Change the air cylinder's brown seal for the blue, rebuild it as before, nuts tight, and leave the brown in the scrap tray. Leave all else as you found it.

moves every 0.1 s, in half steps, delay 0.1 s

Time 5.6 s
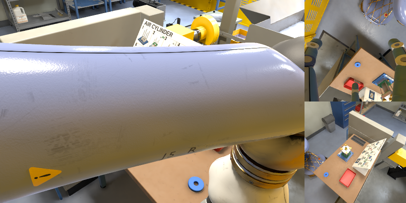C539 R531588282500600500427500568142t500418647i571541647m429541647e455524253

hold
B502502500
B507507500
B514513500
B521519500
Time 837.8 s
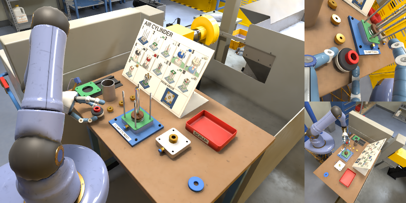C539 R449653412590544494507473404085t500452646i571541647m481511647e434559395

R500500500t500502500
Rt500503501m500497499
Rt500504501m504498499
hold
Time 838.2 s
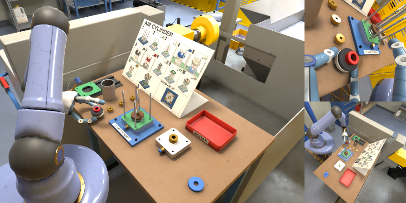C539 R449654412590544494507473404086t500453647i571541647m478510647e434559395

hold
hold
hold
Rt500490500m496502500
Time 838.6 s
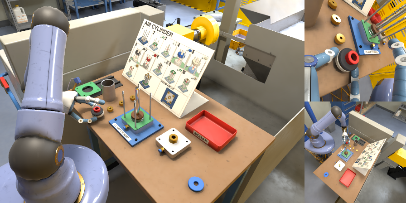C539 R449654412590544494507473404085t500453647i571541647m479511647e434559395

Rt500489500m497502499
Rt500489500
Rt500496499m498502500
Rt500501500
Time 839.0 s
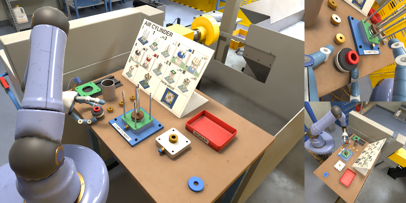C539 R449654412590544494507473404095t500442647i571541647m476513646e434559395

Rt500503500
Rt500503500
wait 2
R500492498
R500482500
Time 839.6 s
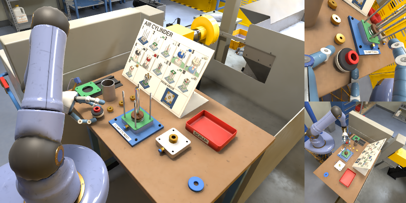C539 R449653412590544494507473404093t500445647i571541647m476514647e434559395

R502472500
R502468502
R502464502
R500460500
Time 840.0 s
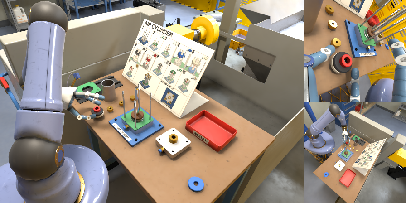C539 R449646413590544494507473404093t500445647i571541647m476514647e435554391

R500454498
R500450498
R500448500
R500446500
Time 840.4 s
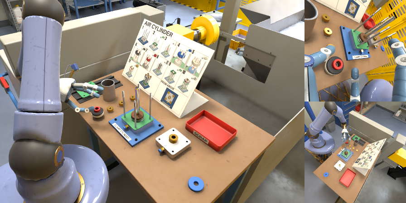C539 R449636412589544494507473404093t500445647i571541647m476514647e436547384

R502444498
R504442496
R509442495
R517442496
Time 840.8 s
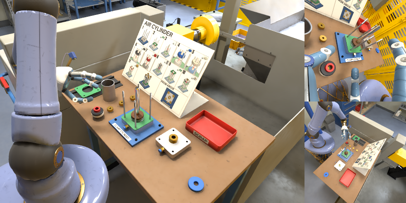C539 R450623412589544494507473404093t500445647i571541647m476514647e437540375

R529448495
R539456492
R547462489
R550468487
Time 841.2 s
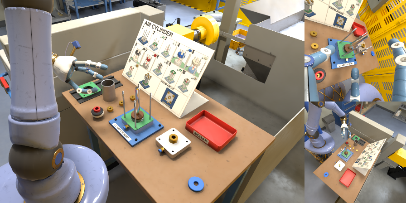C539 R458613410589544494507473404093t500445647i571541647m476514647e440533364

R552474485
R554478484
R554484484
R552488485
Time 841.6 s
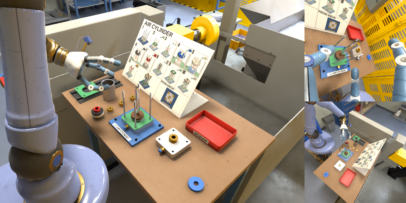C539 R470608406590544494507473404093t500445647i571541647m476514647e441529354

R552492487
R552496485
R550498485
R548498487
